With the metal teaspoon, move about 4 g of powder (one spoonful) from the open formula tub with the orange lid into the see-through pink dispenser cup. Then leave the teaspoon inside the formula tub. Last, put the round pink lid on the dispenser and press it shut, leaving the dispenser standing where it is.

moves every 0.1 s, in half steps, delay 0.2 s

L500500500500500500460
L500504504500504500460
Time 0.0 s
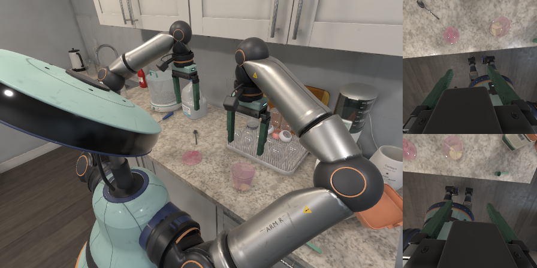C534 R524584361501600500574499433080e552558304 L483581420501600500574500433080e420555424

L499510512500508500460e496502502
L499520523500518500460e489500501
L498528535503528501460e486500503
L498536544503534501465e488506511
L498540548503538501500e491518518
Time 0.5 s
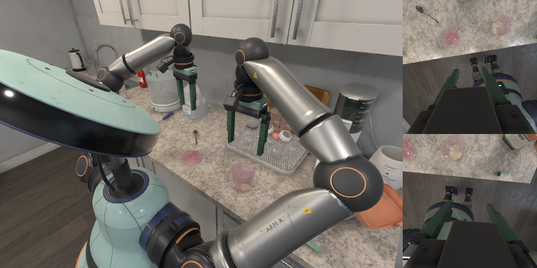C534 R524584361501600500574499433080e552558304 L483584423500600500567500426048e419555424

L499542550503540501500e494526523
L499542550503540501500e497528524
L499540550503538501500e496526522
L498540548503538501500
L498540548503540501500
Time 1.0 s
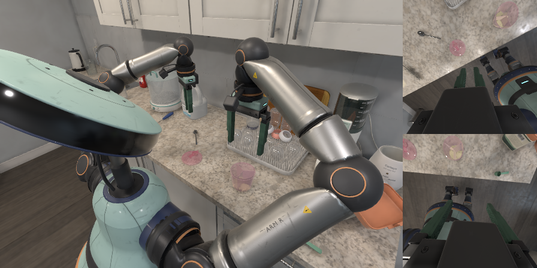C534 R524584361501600500574499433080e552558304 L483595436500600503537502407017e417560429

L498540548503540501500
L499542550503538501500
L499540550503538501500
L499540550503540501500
L498540548503540501500
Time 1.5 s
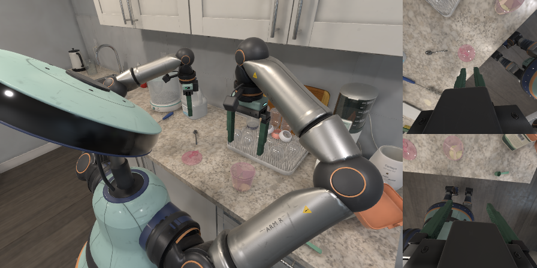C534 R524584361501600500574499433080e552558304 L483606450500600505501505400017e416568435

L498542548504538503500e498518510
L499540550503538501500
L500540547503538501500
L498542548503540501500
L499540550504540500500
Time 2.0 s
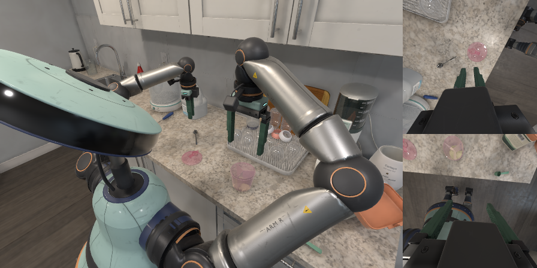C534 R524584361501600500574499433080e552558304 L482617463501600507465507406017e416574439

L499540550504538500500
L500540547503538501500
L498540548503540501500
L501540549503540501500
L499540550503538501500
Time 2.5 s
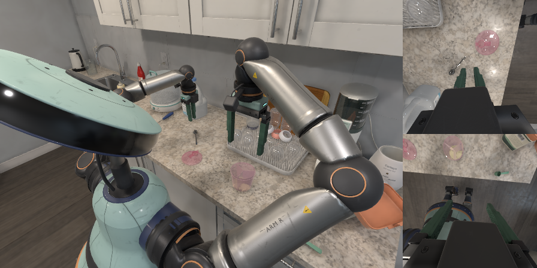C534 R524584361501600500574499433080e552558304 L482628477503600508434508425017e417581442

L501542549503540501500
L500540547504540500500
L500540547504540500500
L499538550504538503500
L499540550504538503500
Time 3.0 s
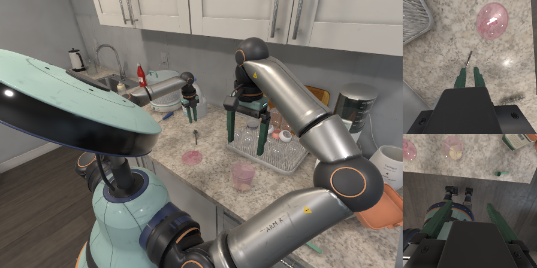C534 R524584361501600500574499433080e552558304 L482639490506599509412509454017e420588444

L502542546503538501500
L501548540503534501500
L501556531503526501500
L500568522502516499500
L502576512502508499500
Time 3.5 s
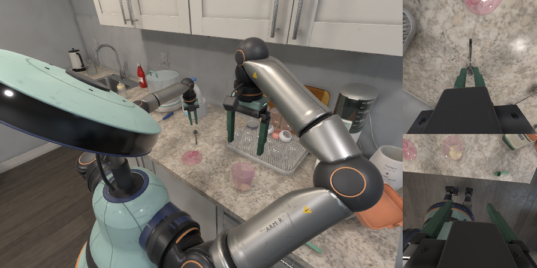C534 R524584361501600500574499433080e552558304 L482651502507599509401508486017e430596443

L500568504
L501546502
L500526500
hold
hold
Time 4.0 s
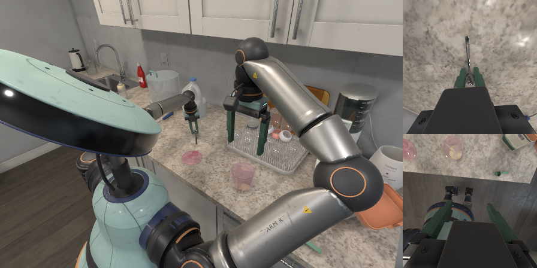C534 R524584361501600500574499433080e552558304 L482667504508599509401509491017e432605444

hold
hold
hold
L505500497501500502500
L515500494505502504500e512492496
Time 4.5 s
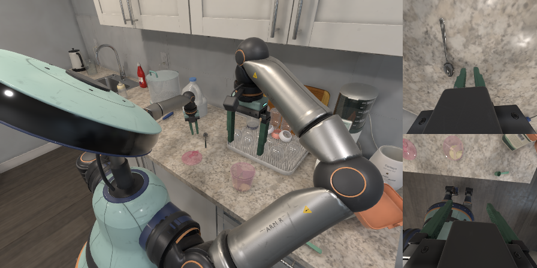C534 R524584361501600500574499433080e552558304 L482668504508599509401509491017e432606444

L531502486509506509500e521488493
L544502481514508513500
L548502479515508515500
L546500480512508514500
L533500485510504511500
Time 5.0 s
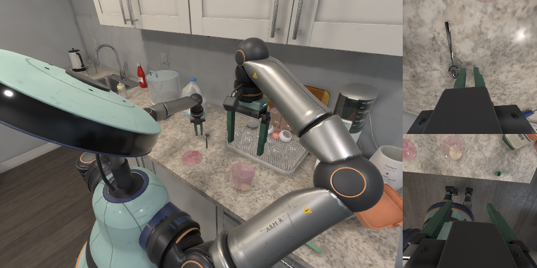C534 R524584361501600500574499433080e552558304 L490668501501599517400502496017e437604442

L520500492505504506500
L510500497
L504502498501500502500
hold
hold
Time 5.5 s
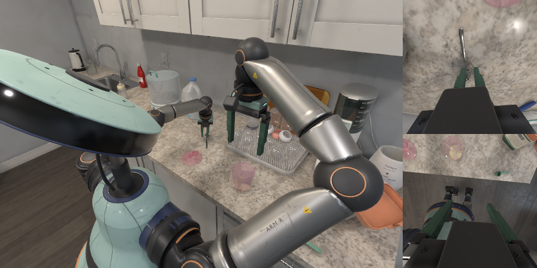C534 R524584361501600500574499433080e552558304 L496668498495597522400495500017e445604438

L500500500499500498500
L505504497493504488500
L510508493489506479500
L509510491484506474500
L511510492484506474500
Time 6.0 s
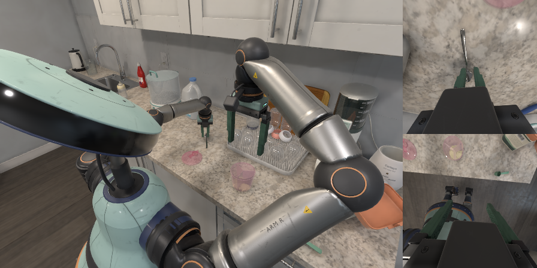C534 R524584361501600500574499433080e552558304 L497669498500598520400500501017e444605439

L508510494490504481500
L504510495493502488500
L502508499
L502510499
L502512499
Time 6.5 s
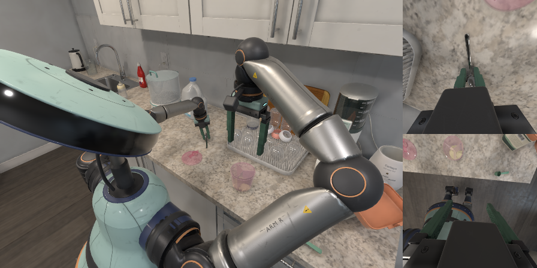C534 R524584361501600500574499433080e552558304 L499671496518598510402518504017e435607443

L500512500
L500510500
L500500500
hold
hold
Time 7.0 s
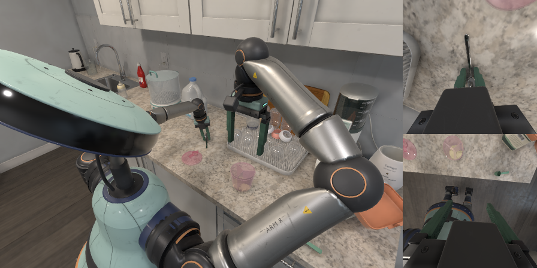C534 R524584361501600500574499433080e552558304 L499673496518598510402518504017e435608443

hold
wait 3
L500498500500500500483
hold
hold
hold
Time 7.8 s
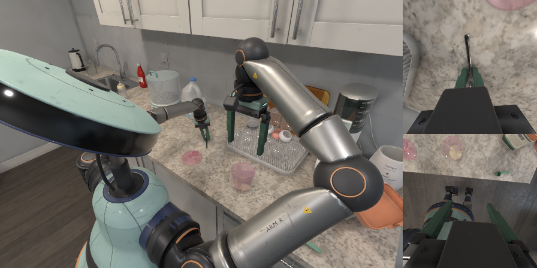C534 R524584361501600500574499433080e552558304 L499673496518598510402518504009e435608443

hold
hold
R502506508502496499460 L500482500
R505512518506490499460e500500500 L503460496
R508522532510482497460e504504503 L509444477496500502500
R511532546515476494460 L519438454492498502500
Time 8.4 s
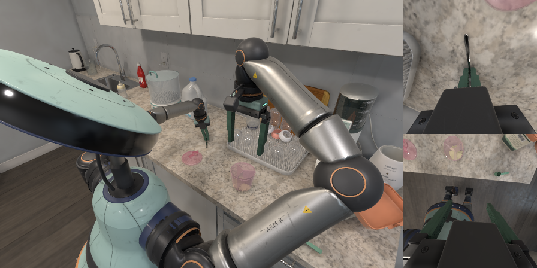C534 R524585362501600500575499433077e552558305 L499671496518598510402518504004e435607443

R514538556518472495460 L528444433488496504500
R514540561518470495467 L534448419485496506500
R513538559518470495500 L538450412485496506500
R511538560520470494500 L537450411485496506500e525468487
R512540561520468494500 L538450410485494506500
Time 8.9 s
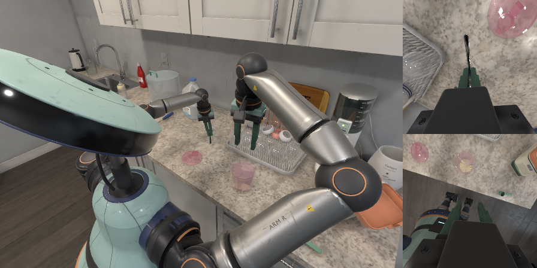C534 R527593374503599513588504452032e555563307 L505656482515599503401515500004e436600442

R514540561520468494500 L538454410485494506500
R514540561520470494500e515528508 L539458407484496504500
R512538557520470494500 L538464410484496504500
R511540560520470494500 L540464404485496506500
R511540560520470494500 L540470404485496506500
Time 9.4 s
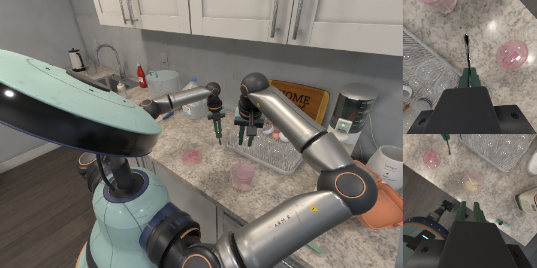C534 R531604391501595531598505480017e559571311 L515644458510599490401510494004e443593438

R510540558518470495500 L542474403485494506500e541486471
R508540554516474496500 L542476403485494506500e541488467
R504546543512482496500 L541476406487496505500e543492466
R501550531507490496500 L537480415486496503500e538496469
R500540521504496498500 L527484439490496503500
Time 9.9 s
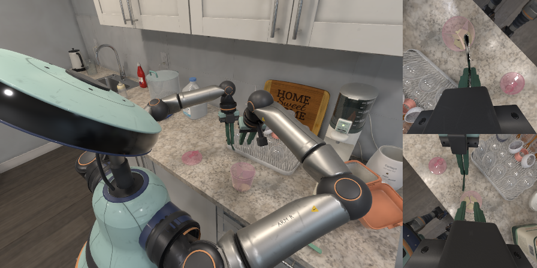C534 R533615406495589545600502509017e563580315 L526636432506597477401503489004e454590431

R499526512 L516490462494498501500
R498512505 L509494482
hold
hold
hold
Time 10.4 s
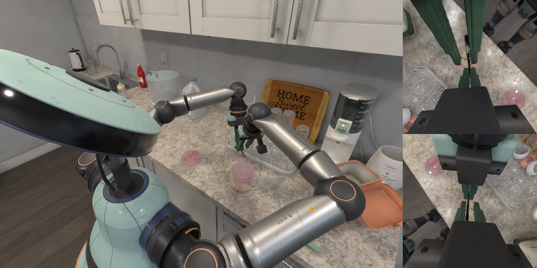C534 R533624412494587548599500513017e564585318 L532632417505595469401500486004e460589425

R500506500
R498514501
R497522499
R497524499
R497522499
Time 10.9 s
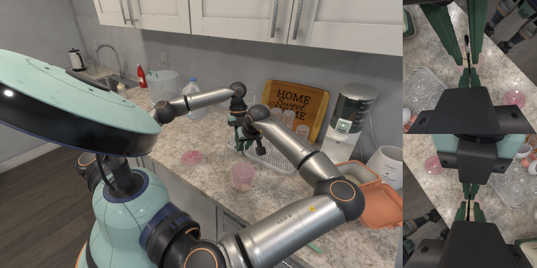C534 R533626412494587548599500513017e564586318 L532632417505595469401501486004e460589425

R499516498498498501500
hold
R500502500500500500500
R500500500
R500500500500500500483
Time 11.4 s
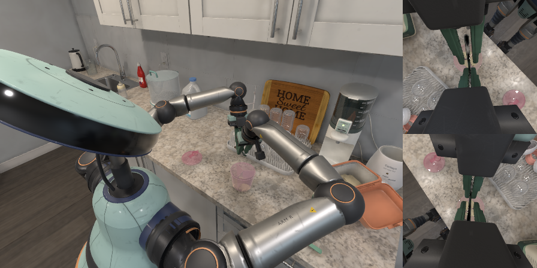C534 R532630411493588547599500514017e565588318 L532632417505595469401501486004e460589425

hold
hold
hold
hold
hold
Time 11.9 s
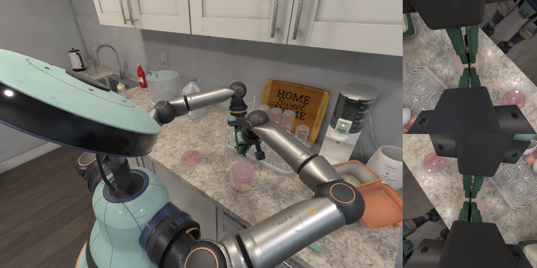C534 R532630411493588547599500514006e565588318 L532632417505595469401501486004e460589425

L499500498500500500520
hold
L500500500
hold
hold
hold
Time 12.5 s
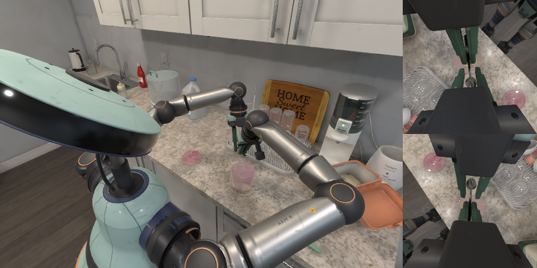C534 R532630411493588547599500514006e565588318 L532632417505595469401501486024e460589425

L500490504
L499474512
L486464525
L462466540
R507498496500502500500 L444474552501496502500
R519494490498508501500 L436486554499490503500e436488542
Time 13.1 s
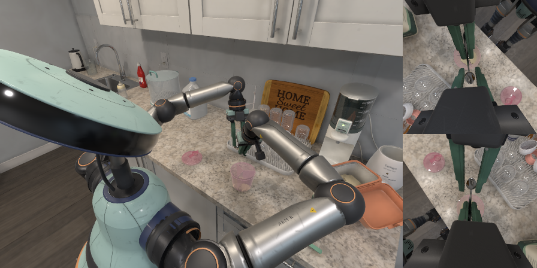C534 R532630411493588548599500514006e565588318 L530626421505595469401501486024e460587424

R541488479498516501500 L436494550500482504500
R566480466496524502500 L442496544500474504500
R583476456494530501500e507486453 L447496541501468506500
R593474453492534502500e505484454 L449496540501466506500
R596472450492536502500e505488457 L447496541501464506500
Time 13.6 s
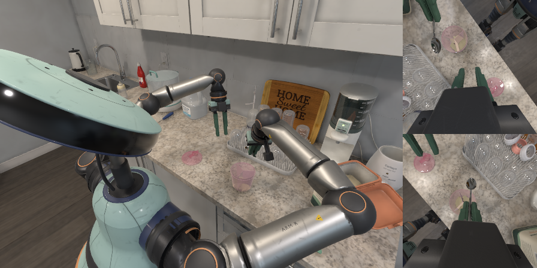C534 R543627406499589546600501500006e566587312 L514623435507595471404498471024e444585435

R594474451492536502500e503492462 L447496541499464507500
R596474450492536502500e500492466 L447496541499466507500
R597472449494534501500 L448496543501466506500
R595474448494536501500 L446496544501466506500
R593478449492536502500 L447496541501466506500
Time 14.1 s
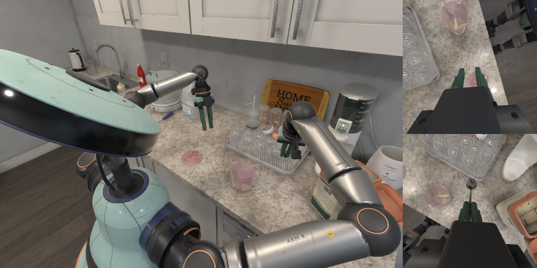C534 R569619392511592539594503467006e567584301 L500622446511596474420493441024e429584441

R596484450492536502500 L449496540501466506500
R597490449494534501500 L451496539501468506500e458494502
R595496448494534501500 L460498532500474504500
R591502450494534501500 L474498520500482504500
R573504459494528501500 L486500512
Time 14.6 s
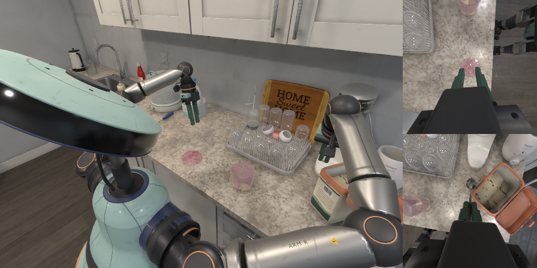C534 R595614378520594528578502438006e567583297 L486621457513597479443490419024e416584443

R551504473496518500500 L496498505500498500500
R530502484497510499500
L500500500
hold
hold
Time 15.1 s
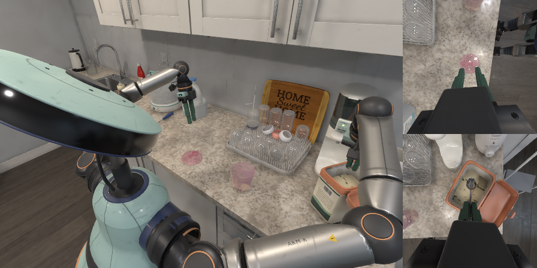C534 R610615370523595520565500424006e567583298 L483621459514597480448490415024e413584443

R500506500499500503500
R499516498495500507500
R497532499489500513500
R498544501484500517500 L500500500
R498550501483500520500
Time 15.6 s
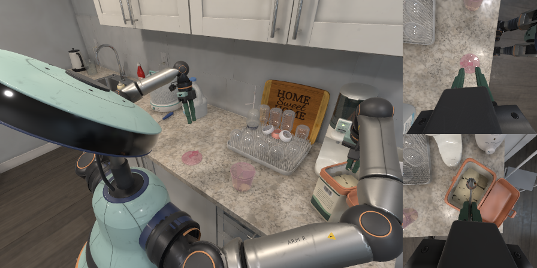C534 R610617370520596517565500424006e567584299 L483621459514597480447490416024e413584443

R498550501483500520500
R504544503490500512500
R508538507
R512534510503500496500
R513532511505500493500
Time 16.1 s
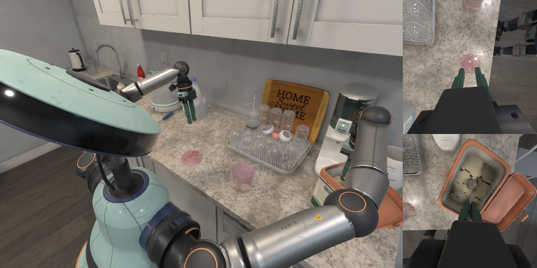C534 R610630371505600505565501424006e566587311 L483621459514597480447490416024e413584443

R512530510510500488500e509506470
R511528508514500484500
R510524506518500482500
R510520506518500479500
R508516507520500478500
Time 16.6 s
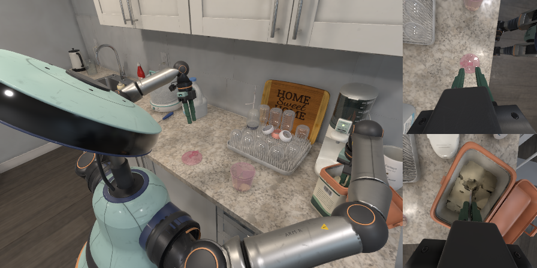C534 R613638373515598513565500424006e568591306 L483621459514597480447490416024e413584443

R506510508520500478500
R507502505518500482500
R505492504516500483500
R501476502514500484500
R497458499513500486500
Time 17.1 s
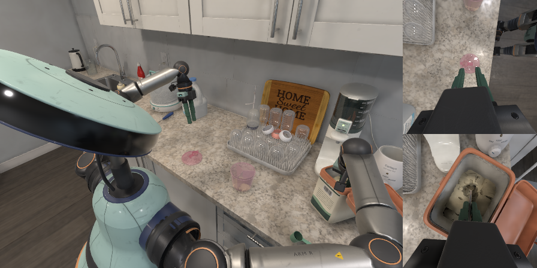C534 R616641375533589530565501424006e570594292 L483621459514597479447490416024e413584443

R493444495511500487500
R489438492510500488500
R484438490508500489500
R474444493509500491500
R449464506
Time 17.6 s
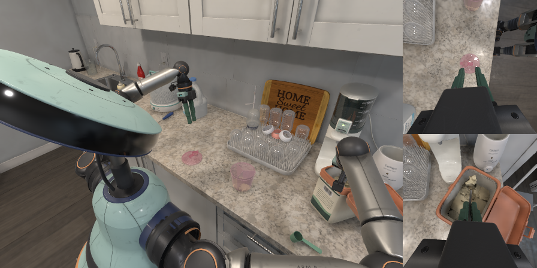C534 R614628374544581539565501424006e569593283 L483621459514597480447490416024e413584443

R422486519
R410496527498500501500e498480514
R406500527
R405504525
R409510525499498503500
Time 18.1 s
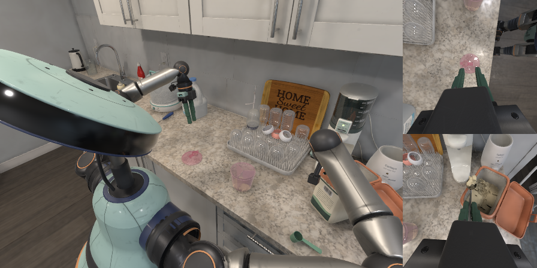C534 R596622377547578541565501424006e568590282 L483621459514597480447490416024e413584443

R410516527
R409520525499500503500
R411524524
R411526524499500503500e492480558
R409528525
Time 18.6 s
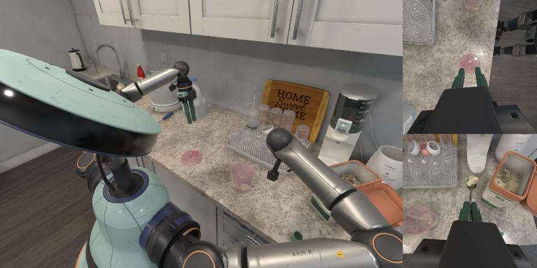C534 R571625384546579541565501424006e568586291 L483621459514597480447490416024e413584443

R409528525498498501500
R411528524
R411528524499500503500
R411526524
R409526525499500503500
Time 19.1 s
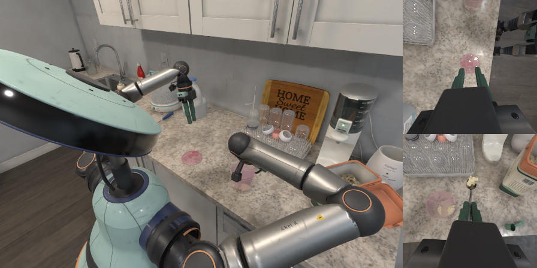C534 R547633390546579540566500424006e565582309 L483621459514597480447490416024e413584443

R414526525
R421524521499500503500
R439518516e467494553
R463512511498498501500
R482506505
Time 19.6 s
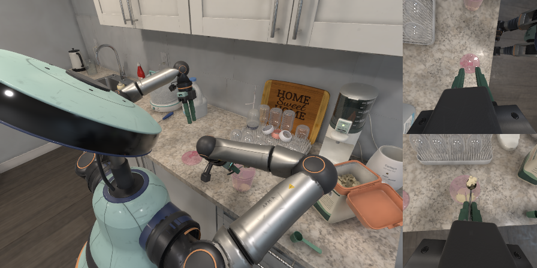C534 R524640396544581539565501424006e556581330 L483621459514597480447490416024e413584443

hold
hold
hold
hold
hold
